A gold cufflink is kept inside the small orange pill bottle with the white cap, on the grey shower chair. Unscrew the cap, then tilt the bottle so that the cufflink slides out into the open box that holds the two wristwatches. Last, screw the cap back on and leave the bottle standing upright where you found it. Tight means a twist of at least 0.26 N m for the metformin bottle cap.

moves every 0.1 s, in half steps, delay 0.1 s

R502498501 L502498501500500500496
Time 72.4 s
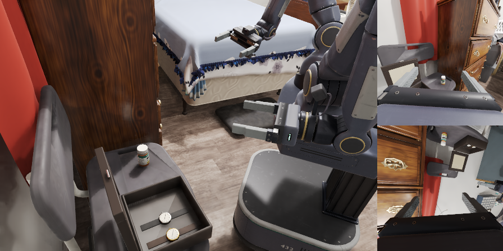C537 R535582479427507432568522430110e604505528 L529587377408507537538506592110e576505353

L489510509
L467528524499496497492
R501500498 L444548542500494493500
L430558552501494491493
L423566559501494491500
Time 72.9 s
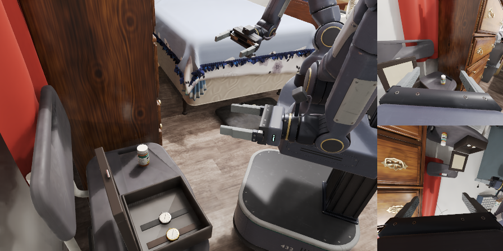C537 R535582479427507432568522430110e604505528 L519596384407510534535505594097e569514344

L422568564499492490496
L424570565499492490500
L423568562499492490495
L421570563499492490500
L421568563499492490496e402586529
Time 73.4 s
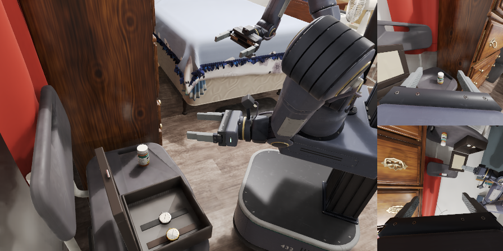C537 R535582479427507432568522430110e604505528 L496615402406519528529502596084e541541338

L422570561499492490500e414582537
L421570558499492490496e425574544
L422572549501492491500e436568542
L429570532500494493496e454560537
L439566517e469556525
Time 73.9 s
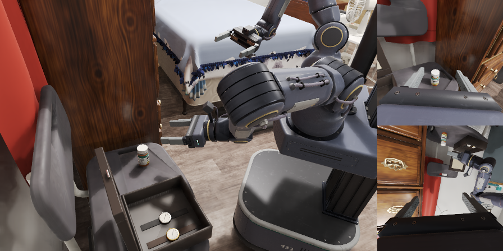C537 R535582479427507432568522430110e604505528 L479632414406525523523500597076e523560348

L451558506
L469538499
hold
hold
hold
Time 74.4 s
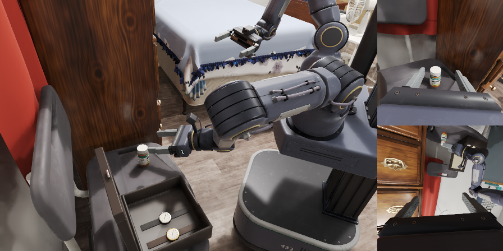C537 R535582479427507432568522430110e604505528 L471641414406526522523500597076e521567350

L500498500
hold
L497502501
L486518500
L471536500
L462548499
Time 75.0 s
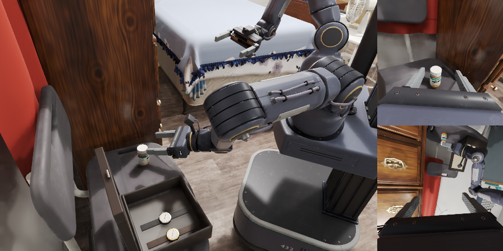C537 R535582479427507432568522430110e604505528 L467646414406526522523500597076e520569351

L461550498500500500486
L466544497
L472536499500500500476
L478528500
L483520501
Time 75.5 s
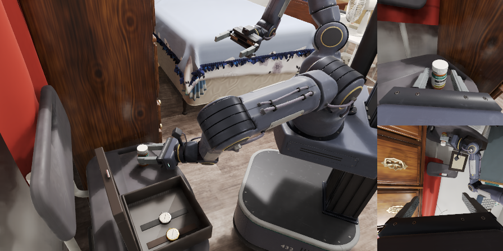C537 R535582479427507432568522430110e604505528 L459656414406526522523500597052e518578354

L493510500
hold
hold
L503498499500500500460
L500498500500500500460
L500498500500500500460
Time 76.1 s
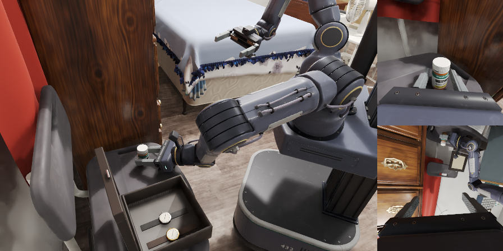C537 R535582479427507432568522430110e604505528 L458657414406526522523500597052e517579355

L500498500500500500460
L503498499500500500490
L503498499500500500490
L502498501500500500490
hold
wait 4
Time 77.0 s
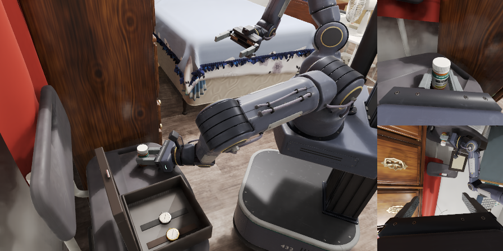C537 R535582479427507432568522430110e604505528 L458657414406526522523500597037e517579355

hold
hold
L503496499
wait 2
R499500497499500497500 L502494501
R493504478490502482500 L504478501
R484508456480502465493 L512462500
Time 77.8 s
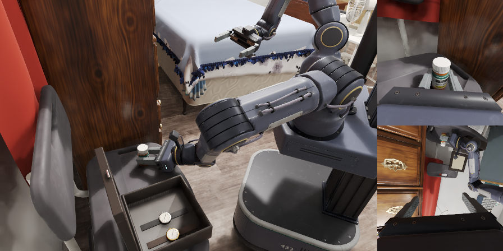C537 R534583478427509432569517429110e604505528 L459656414406526522523500597037e518578355

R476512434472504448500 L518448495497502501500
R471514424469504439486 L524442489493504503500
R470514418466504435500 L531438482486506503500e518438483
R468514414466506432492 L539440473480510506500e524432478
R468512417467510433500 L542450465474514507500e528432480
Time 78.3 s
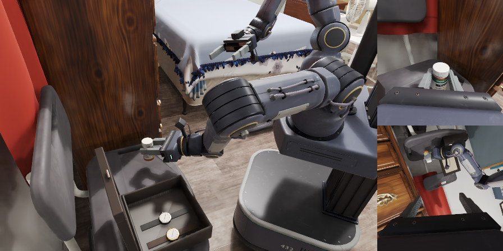C537 R526587459435526429560461430088e599504521 L465642411407527524527509596038e521563351

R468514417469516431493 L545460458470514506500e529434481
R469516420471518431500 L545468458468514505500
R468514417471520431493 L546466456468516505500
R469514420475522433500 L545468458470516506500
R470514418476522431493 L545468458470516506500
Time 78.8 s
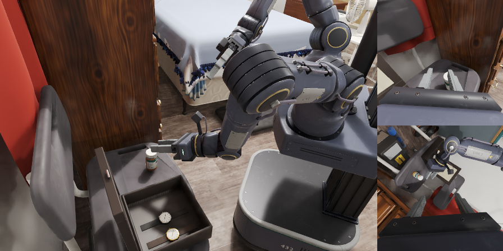C537 R517591437445545429511420441074e588507515 L477633399409529529539536585027e530546347

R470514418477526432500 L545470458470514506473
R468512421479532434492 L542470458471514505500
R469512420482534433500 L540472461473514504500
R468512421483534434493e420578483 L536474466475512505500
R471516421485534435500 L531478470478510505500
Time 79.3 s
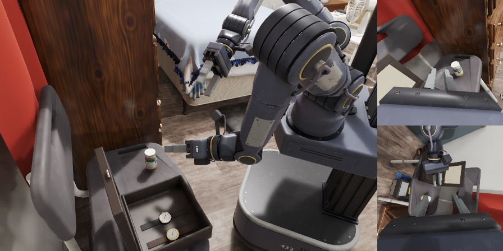C537 R508595416459561432449423462052e568525516 L487626389411533533546557568005e539532346

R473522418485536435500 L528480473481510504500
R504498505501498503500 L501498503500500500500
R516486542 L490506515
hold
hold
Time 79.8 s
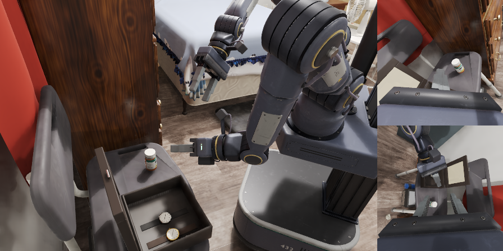C537 R507595412462564433439428467052e565528514 L488625388412533533547560565000e541530347

R502500501
L502498501502500501540
L499504509507494500500
R502498501 L496516521517486499540
L492526533527478499540
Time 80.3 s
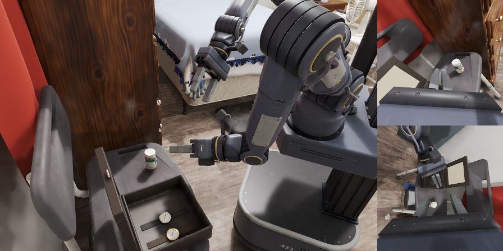C537 R507595412462564433439428467052e565528514 L488626389410532531544557570020e538534346

L490532537533472498540
L491534539534470499540
L490536541536470500527
L490538544539468499500
L489536543537468498500
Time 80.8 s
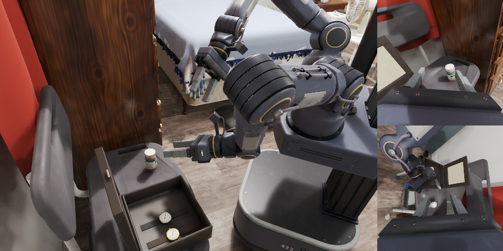C537 R507595412462564433439428466052e565528514 L485636399405526515523530593076e526558346

L490534541535470497500
L490532537534472499500e481598511
L494530532529476500500e494596506
L497524527523480498500e507588497
L499514516514488500500e508556496
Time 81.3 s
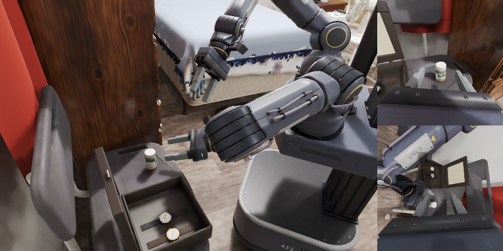C537 R507595412462564433439428466052e565527514 L482644409403526500500503600076e522583348

L500504507e505524496
hold
hold
L481512500500498500500e513524487
L461526498500494500500e525550480
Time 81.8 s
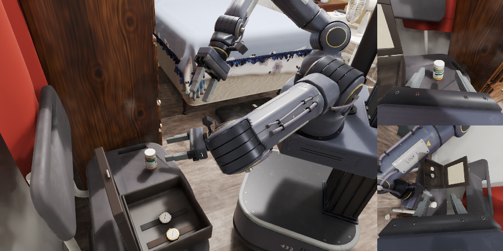C537 R507595412462564433439428466052e565528514 L481646409403526498498500600076e524588347

L450536496500492500500e523556487
L450536496500494500486e511542502
L454532496500494500500e508538505
L459528497500494500476e513542502
L468522498e509532504
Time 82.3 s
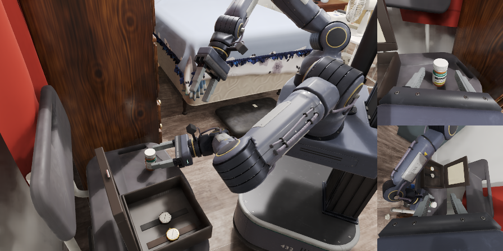C537 R507595412462564433439428466052e565527514 L468655408404526492491500600061e528600346

L477516499500498500500
L488506500
hold
hold
L502498501500500500460
L502498501500500500460
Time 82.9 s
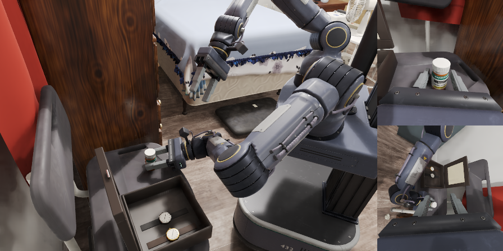C537 R507595412462564433439428466052e565528514 L465657408404526491490500600052e528602347

L502498501500500500460
L502498501499500502460
L502498501499500502490
L502498501500500500490
L502498501500500500490
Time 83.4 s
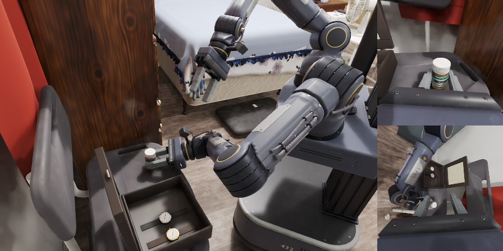C537 R507595412462564433439428466052e565528514 L465657408404526491490500600037e528602347

hold
hold
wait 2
L512466500498500499500e517502482
L524432497496502499500e522484467
L535412483486512500500e522442452
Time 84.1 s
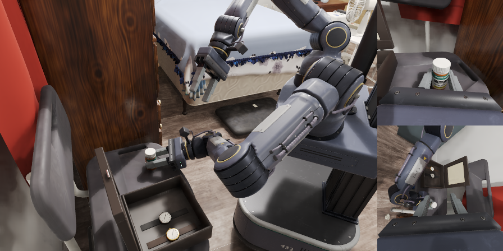C537 R507595412462564433439428466052e565528514 L466653408404526490490501600037e530601343

L542414473473524501500e520402448
L547426461463532502500e531382442
L546446456458536501500
L545456453458538501500
R501500498498502499500 L547456454457540500500e551360476
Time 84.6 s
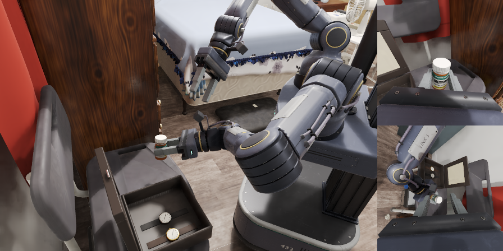C537 R507595412462564433439428466052e565528514 L478634398404525509518532593037e539572330

R497512483498508489500 L549458455457538500500e553354489
R490524465495514478500 L546460456460536500500e559366501
R484532451495518468500 L542464458464534500500
R481536445494522465500 L540468461466530501500
R483536446494522465500 L533474469471524500500
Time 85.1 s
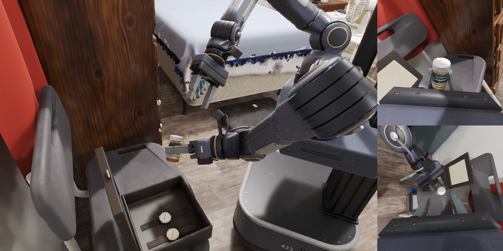C537 R504601404467568435424440476052e558533504 L488625388409531528542559569037e554539330

R486532452494520470500 L524480478478518500500
R486526462495516475500 L513488487488512500500
R491520470497512479500
R495510482499508487500
hold
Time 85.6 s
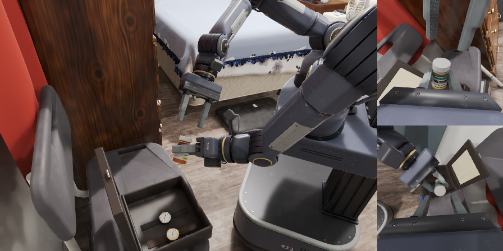C537 R500608393474573436409459490052e553540494 L492622383413535534549567556037e559531333

L502496501
R502498501499500502500
hold
L502498501
hold
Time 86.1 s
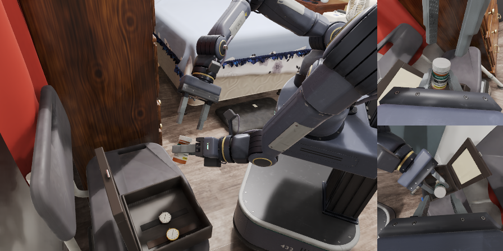C537 R500609393474572436409459491052e553540494 L492622383413535534549567556037e559531333

hold
R503496502
hold
R503496502
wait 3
R498510489
R494522480
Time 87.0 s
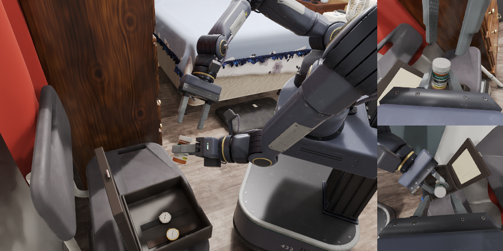C537 R500608393474572436409459491052e553541494 L492622383413535534549567556037e559531333

R493528474
R493524478500500500500
R494518480
R495516485
hold
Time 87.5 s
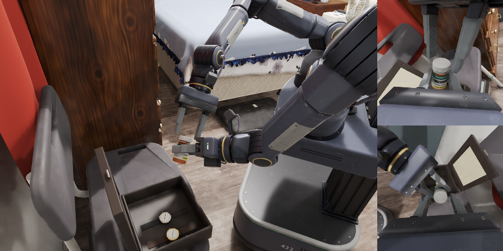C537 R498615387474573436409460491052e551546488 L492622383413535534549567556037e559531333

R501502498
hold
R503498499500500500460
R502498501500500500460
R502496501500500500460
hold
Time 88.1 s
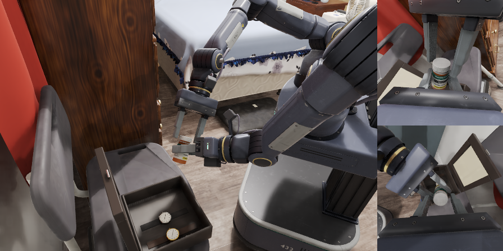C537 R498616386474573436409460491052e551547487 L492622383413535534549567556037e559531333

R502498501500500500460
R502500501500500500465
hold
hold
R503498502505488511500
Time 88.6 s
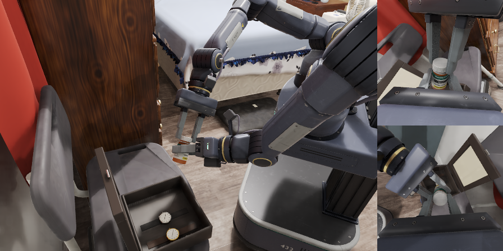C537 R498616387474573436409460491034e551547487 L492622383413535534549567556037e559531333

R503498502510468528500
R504500501520446546500
R503500502524428561500
R503498502529420569500
R503498502528416574500
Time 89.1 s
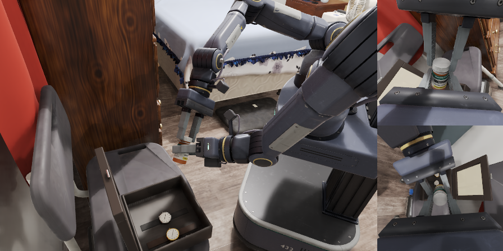C537 R498616387474573436446435447034e549551490 L492622384413535534549567556037e559531333

R503498499530414575500
R502498501530414575500
R503498502530414575500
R503498502530414575500
R503498502530414575500
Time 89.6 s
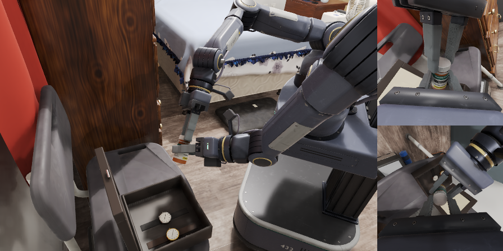C537 R498615387474573436543450425034e547558493 L492622384413535534549566557037e559531333

R502498501528414574500
R502498501529416572500
R503498502530414575500
R503498502532414576500
R503498502531416573500
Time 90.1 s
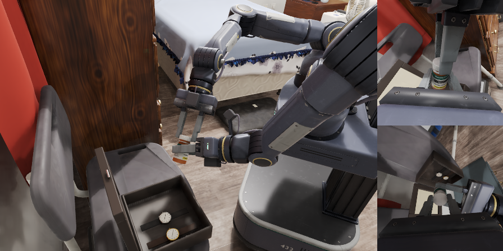C537 R498615387474572436596515478034e546564495 L492622384413535534549566557037e559531333

R504498501531416573500
R503498502530414575500
R503498502531416573500
R502498501530414575500
R502498501531416573500
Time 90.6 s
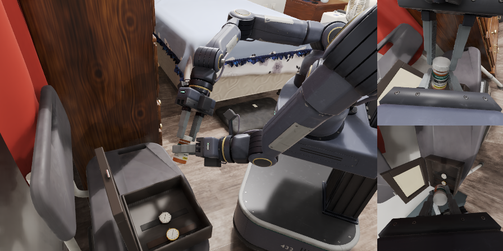C537 R498615387474572436546567558034e546568495 L492622383413535534549567556037e559531333

R503498502531416573500
R503498502524434559500
R503498502514466530500
hold
R503498499502498501500
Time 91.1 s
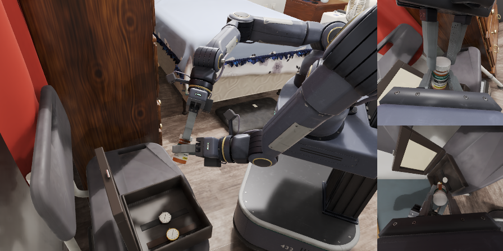C537 R498615387474573436498566575034e546569496 L492622384413535534549566556037e559531333

hold
hold
hold
R503498502506482516500
R502498501517450543500
R502498501526426565500
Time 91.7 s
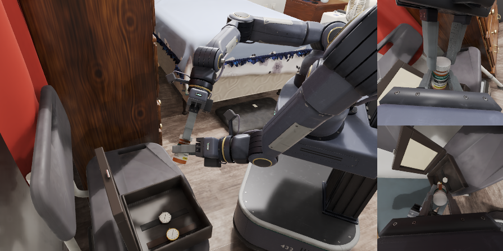C537 R498615387475573436477560577034e546570496 L492622383413535534549567556037e559531333

R502498501528418574500
R503496502523432560500
R504494505512464532500
R504490508
R504490508
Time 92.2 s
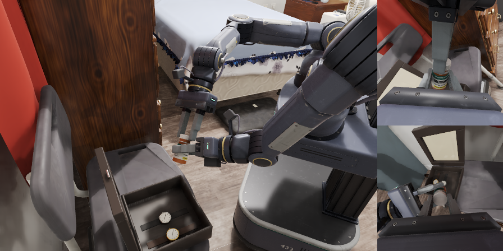C537 R498614388474573436427529562034e546571496 L492622383413535534549567556037e559531333

R503492507
hold
hold
hold
R507486512 L492518480496498499500
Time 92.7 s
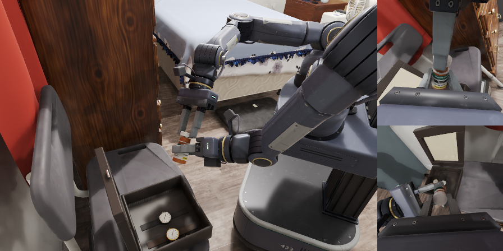C537 R498613388474573436427529562034e546570497 L492622383413535534549567556037e559531333

R510474521 L478540454490496501500
R511468527 L460554430477494502500e484538485
R511472524 L446560412461492501500e474536492
R507482514 L437560403450492500500e463532502
L436560405440496501500
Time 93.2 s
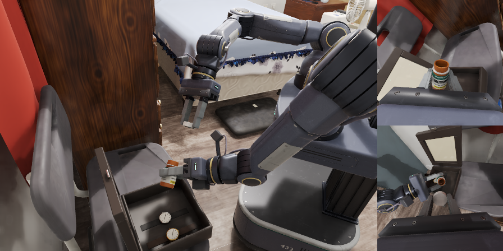C537 R500607394474573436427529562034e547567503 L479637363411542518545581536037e554540331

L451548432430508504500
R502498501 L468530465423520507500
L484518492420530509500e454512527
L493516507421534510500e457514525
L498516513423536512500e457518525
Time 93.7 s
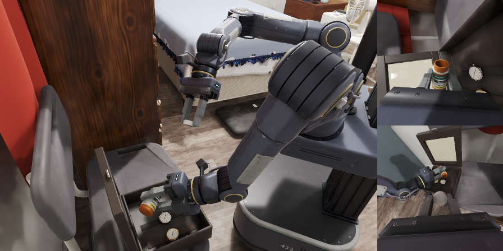C537 R500607394474573436427529562034e547567503 L472645357410542508538587467037e541544336

L499516516422534513500e456522526
L501512517422532516500e459524526
L502504518426530518500e462522525
L505498518434528516500e469518522
L505494515444522516500e476514518
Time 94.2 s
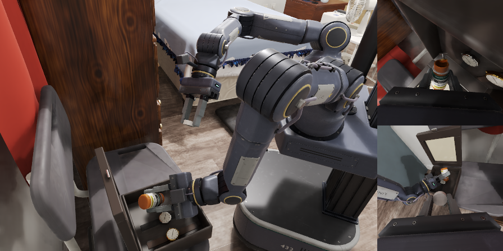C537 R500607394474573436427529562034e547566503 L472647361407535508513554417037e531549343

L503496509465514510500e486510510
L502496504
hold
hold
hold
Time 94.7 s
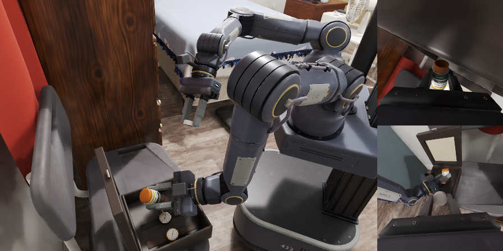C537 R500607394474573436427529562034e547566503 L473647362406532509506541409037e530551344

hold
hold
L501500496527490492500
L499502487554478483500
L498498482573470481500
